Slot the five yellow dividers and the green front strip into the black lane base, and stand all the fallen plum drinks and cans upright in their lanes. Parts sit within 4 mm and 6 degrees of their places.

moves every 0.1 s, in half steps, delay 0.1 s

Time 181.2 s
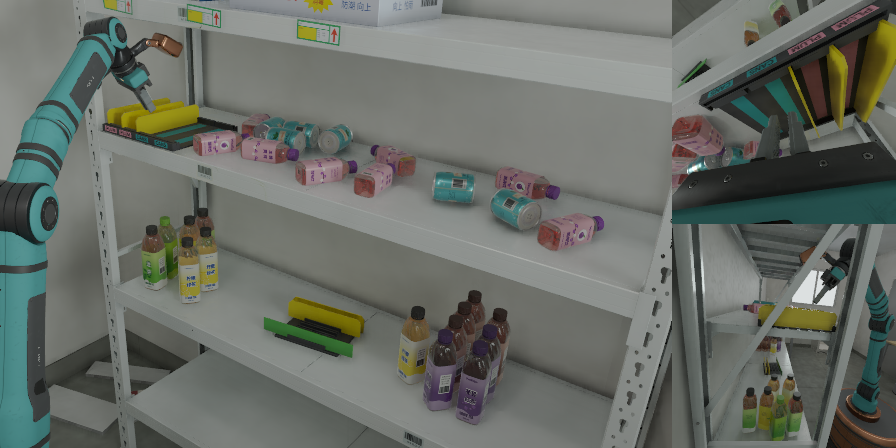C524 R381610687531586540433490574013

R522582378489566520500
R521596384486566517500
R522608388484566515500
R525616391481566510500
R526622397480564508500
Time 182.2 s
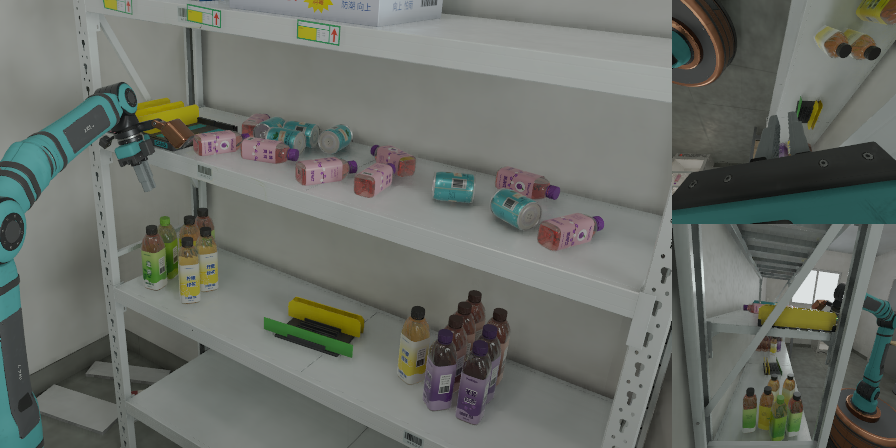C524 R390655643531595492518502598013

R531660444475528500500
R536662453477520501500
R542654462479514501500
R544642471482510500500
R551624483484506500500
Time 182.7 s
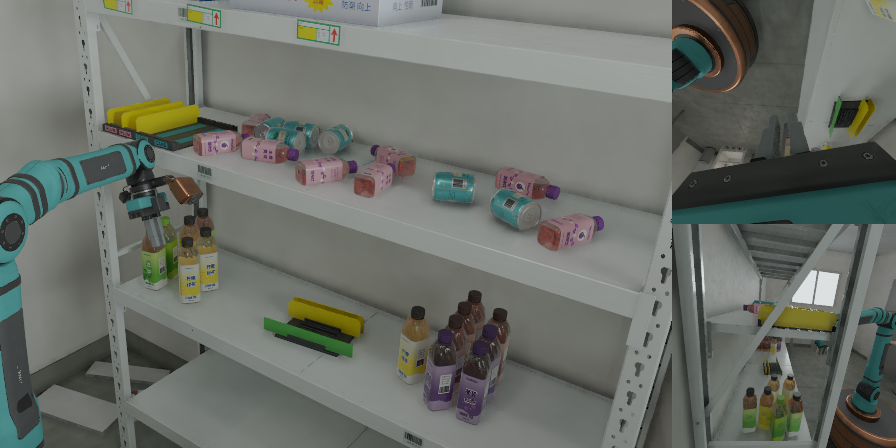C524 R397689632528591470538518591013

R562612498488504499500
R580600517
R600590531497502497500
R619578546501502496500
R635568556504502493500
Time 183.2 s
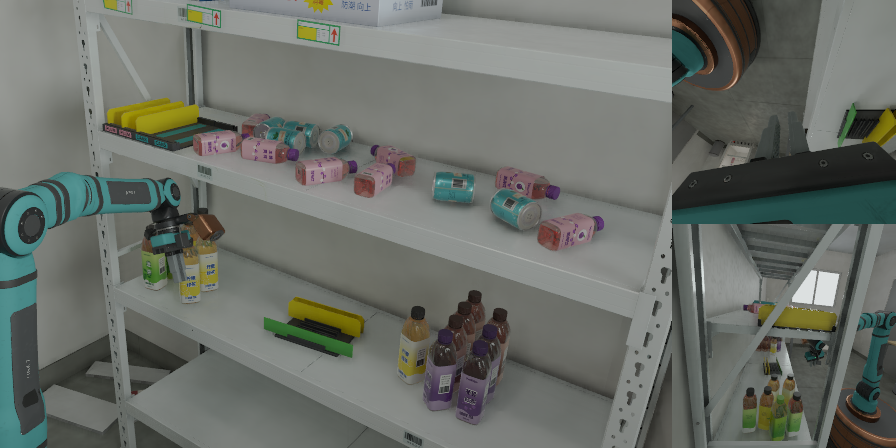C524 R412713633527588462541525588013

R650554563508500492500
R658542563510500490500
R668532562513500489500
R676528555513500489500
R675528551513498487500
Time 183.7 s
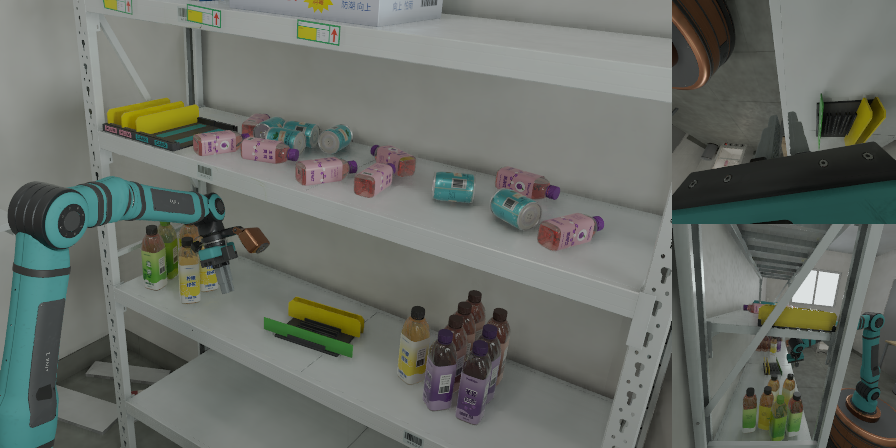C524 R442725645530589465543520588013

R670526545511498486500
R665522540512498484500
R662516535512498484500
R651510529514498485500
R637506519511498486500
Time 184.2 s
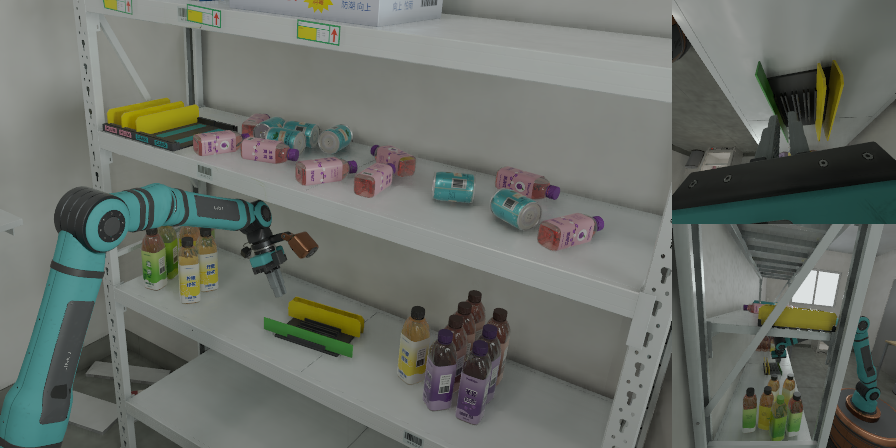C524 R478731655538588473544509590013

R610508513509498488500
R584516511507500489500
R552526508
R523534505
R506526501
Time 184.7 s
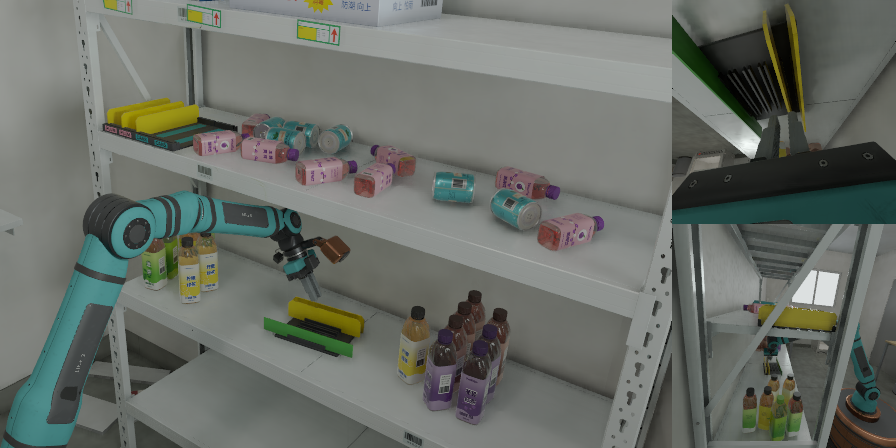C524 R500735658544587478544501590013

R500514500
hold
hold
hold
hold
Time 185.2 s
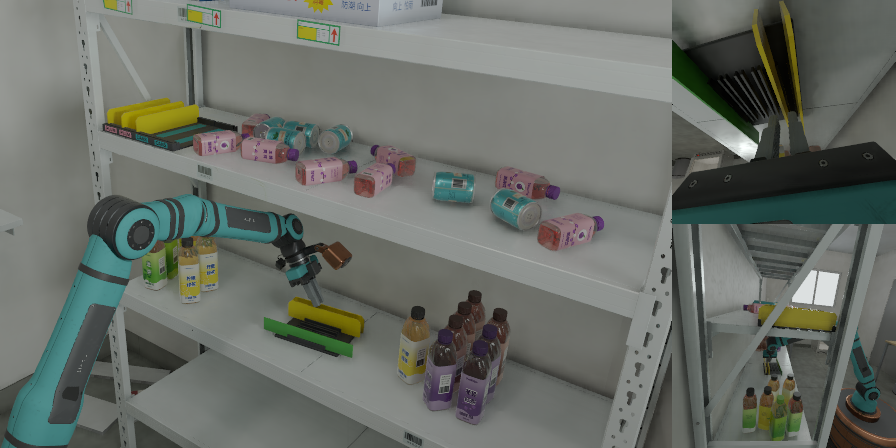C524 R501739659545587478544500590013

hold
R496496499
hold
R496494499
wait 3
R498512501
R498526501
R500538502
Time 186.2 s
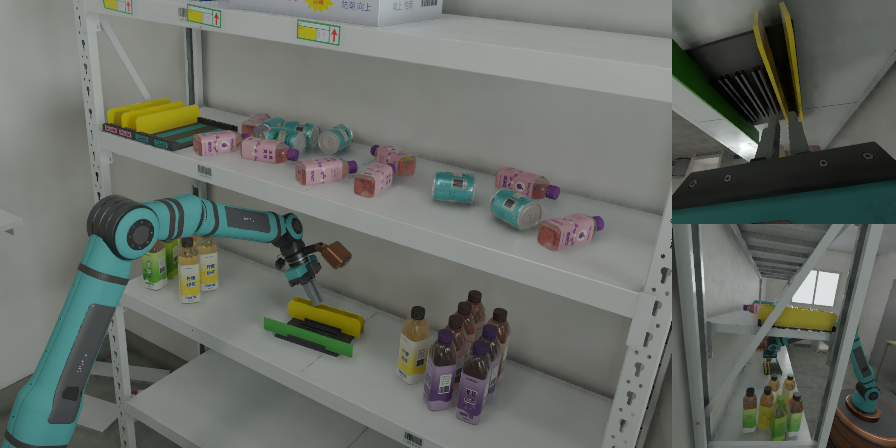C524 R501739659545587478544500590013

R500540502
R500542500
R498540500
R499528498
hold
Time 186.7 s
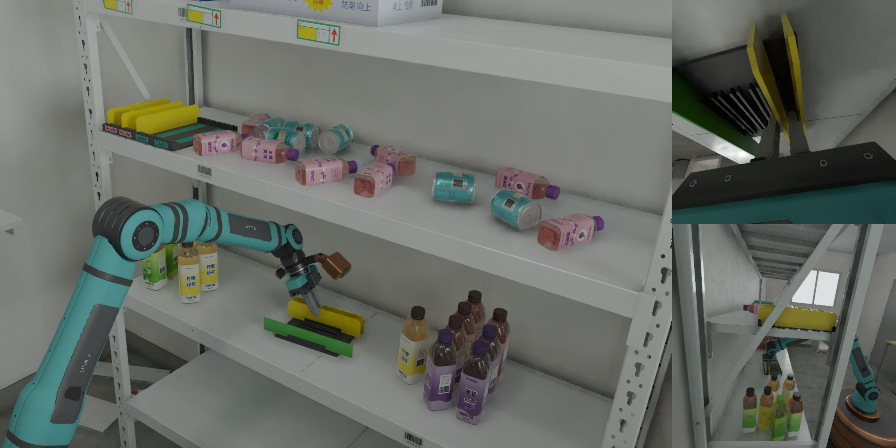C524 R501748659545587478544500590013

hold
R498498500
hold
hold
R498496500500498500487
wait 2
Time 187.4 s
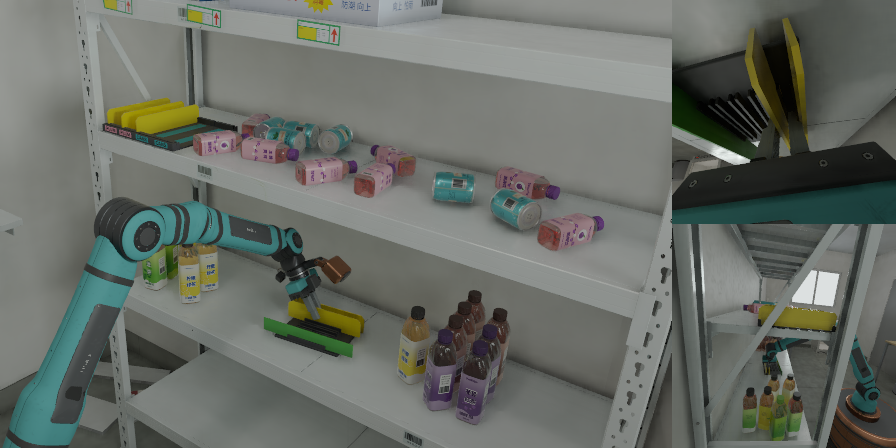C524 R501750659545587478543500590013

hold
R498490500
R499476498
R499462496
R499452496
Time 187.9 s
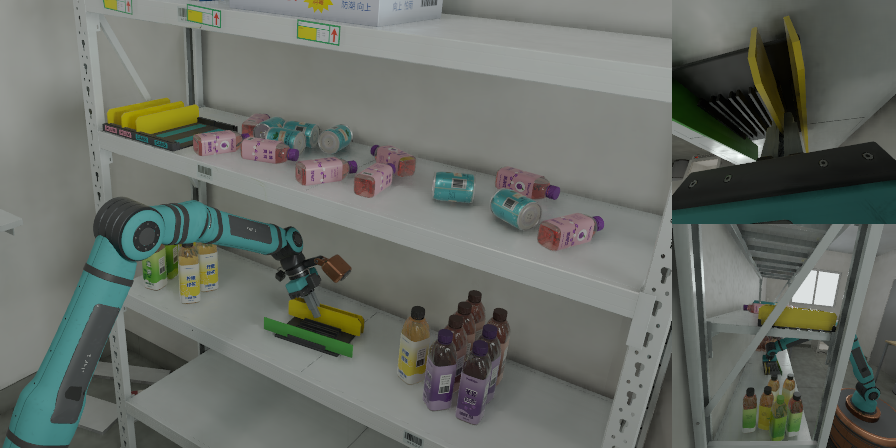C524 R501749659545587478543500590003

R497458497
R496472499
hold
hold
hold
R492478498
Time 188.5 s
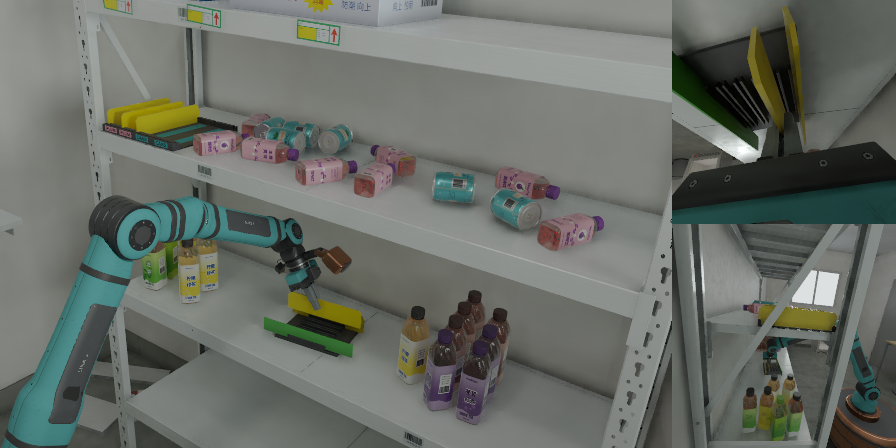C524 R501743659545587479543500590003

R481460494500502500500
R458448484496502501500
R435448471493502503500
R404452455488502506500
R379452439486504507500
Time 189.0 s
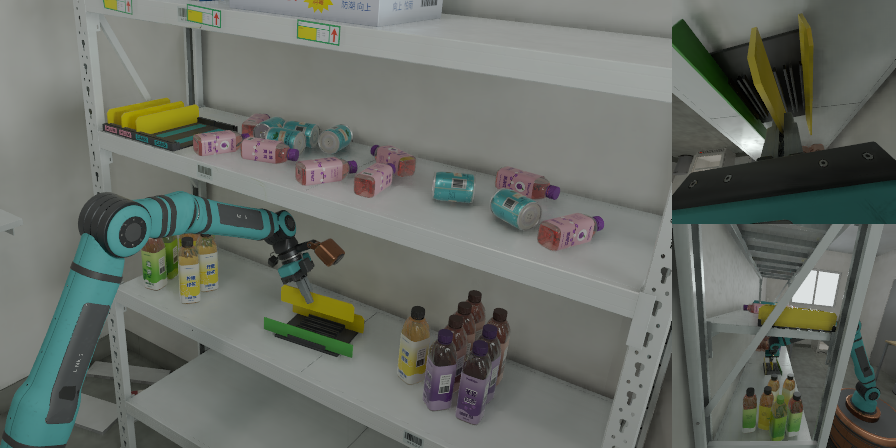C524 R494735656544586476544503590003

R362448423482504508500
R352444412480504508500
R351442406480504508500
R354442405482504506500
R360442402482504506500
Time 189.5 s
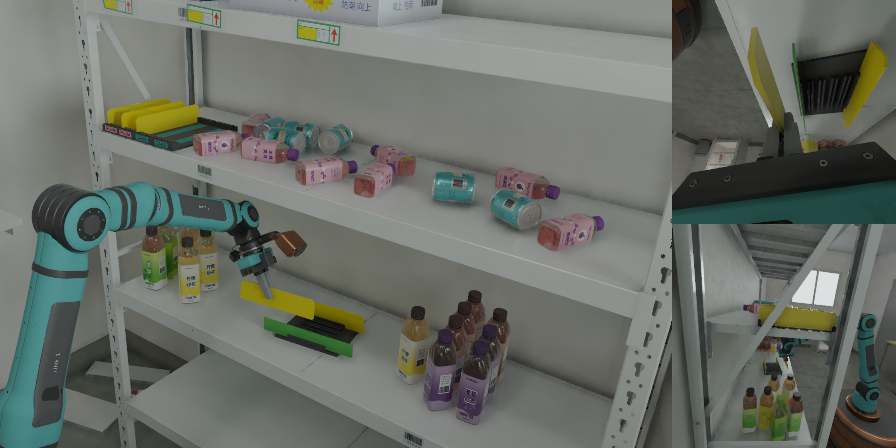C524 R466725639540585465545515588003

R366440403483504504500
R372432405483504502500
R379422410485502501500
R397406423490500498500
R419396440495500497500
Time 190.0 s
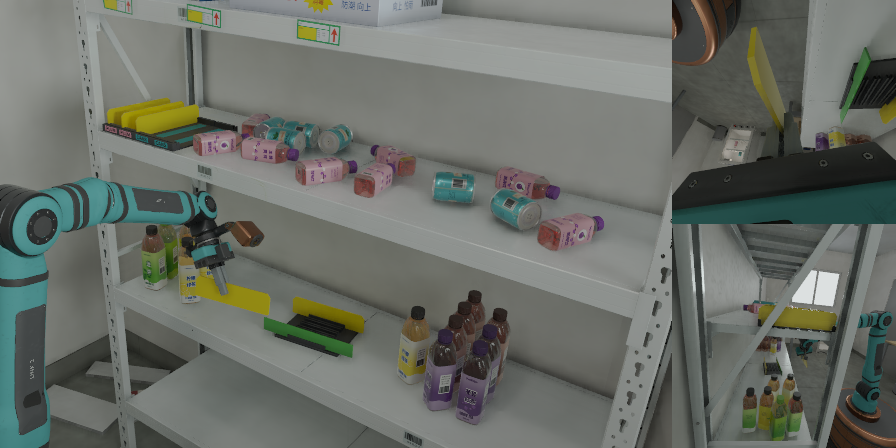C524 R439711620538581455547525585003

R442386460499498494500
R456380478504498493500
R467364492509494490500
R476350505511490488500
R482336516511486488500
